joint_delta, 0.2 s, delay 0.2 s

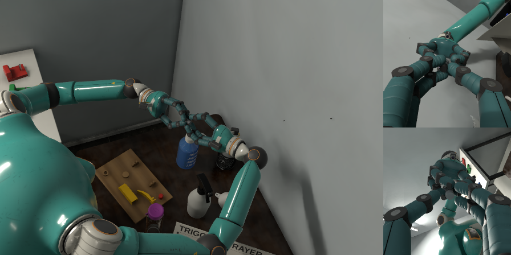R joints 68 43 -26 78 131 -78 128, 521 -43 1056, -23 96 -17, -23 -23 -95, 20, tips 0 -18 145, 12 19 147, -12 19 147. L joints 49 38 -26 100 -45 37 131, 510 -14 1044, 16 -96 21, -44 -26 -86, 0, tips 0 8 145, 12 -10 147, -12 -5 146. Torso joints 443. Base. Camera -138 -643 2300, 42 39 -82, 78 -62 11

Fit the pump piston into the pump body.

R501500500499500499500498t500502500i500498500m500498500 Lt500497499i500505498m500503499 B500500500
